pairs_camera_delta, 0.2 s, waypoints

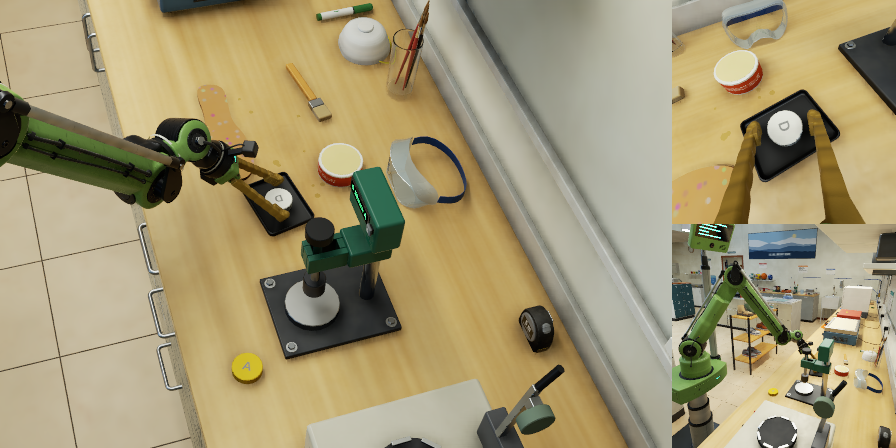R -113 -52 1864, 62 38 69, 16 80 -58, 72. Camera 1500, 8 -59 -80

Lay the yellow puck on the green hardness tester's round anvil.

position x=+1 y=-8 z=-11 rotation rx=+0.0 ry=+0.1 rz=+0.0
